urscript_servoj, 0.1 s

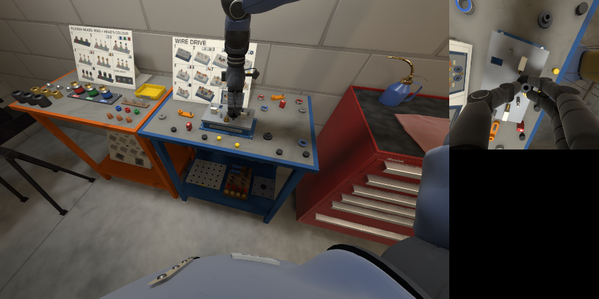R joints 125 26 -120 111 -66 27 -4, 693 -88 114, -6 1 -100, -100 8 6, 10, tips 0 -17 176, 15 16 178, -15 15 177. Torso joints 605. Base. Camera 133 -10 536, 63 -4 -77, -7 -100 0
servoj([2.1732, 0.4523, -2.0989, 1.9391, -1.1591, 0.4720, -0.0664])
rq_move(239)
set_thumb([0.000, -0.017, 0.176])
set_index([0.015, 0.016, 0.178])
set_middle([-0.015, 0.015, 0.177])
set_torso([0.605])
set_base([0.000, 0.000, 0.0000])

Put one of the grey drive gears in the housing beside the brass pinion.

servoj([2.1653, 0.4508, -2.0996, 1.9389, -1.1559, 0.4644, -0.0646])
rq_move(255)
set_thumb([0.000, -0.008, 0.173])
set_index([0.015, 0.008, 0.175])
set_middle([-0.015, 0.009, 0.175])
set_base([0.000, 0.000, -0.0001])
